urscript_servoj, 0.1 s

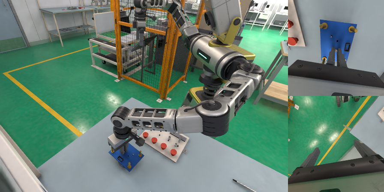R joints -19 126 35 105 -55 92 -148, 377 -317 359, 0 0 -100, 0 100 0, 110. L joints 87 36 -107 68 -85 72 153, 546 255 64, 0 0 -100, 85 52 0, 8. Torso joints 477. Base. Camera 565 616 647, -20 -76 -61, -98 21 6
servoj([-0.3346, 2.1910, 0.6183, 1.8322, -0.9565, 1.6006, -2.5749]) # right
rq_move(0) # right
servoj([1.5122, 0.6273, -1.8591, 1.1811, -1.4879, 1.2519, 2.6659]) # left
rq_move(237) # left
set_torso([0.477])
set_base([0.000, 0.000, 0.0000])

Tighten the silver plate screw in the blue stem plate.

servoj([-0.3355, 2.1920, 0.6186, 1.8315, -0.9562, 1.6003, -2.5749]) # right
servoj([1.5102, 0.6266, -1.8594, 1.1783, -1.4885, 1.2501, 2.6640]) # left
rq_move(254) # left
